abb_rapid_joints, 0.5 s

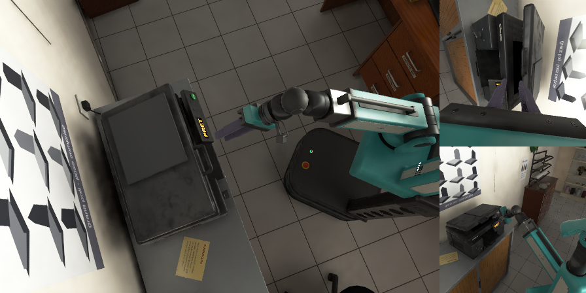R joints -29 119 53 7 -72 -93, 644 368 344, 58 46 -67, 58 35 74, 34. Torso joints 680. Camera 533 646 1371, 10 -23 -97, -91 -42 0
MoveAbsJ [-29.1,118.6,53.1,7.3,-71.6,-93.4], vmax, fine, tool0;
g_MoveTo 34.4;
Set_torso [680.0];

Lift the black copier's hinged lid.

MoveAbsJ [-32.3,118.4,67.3,10.4,-69.2,-101.9], vmax, fine, tool0;
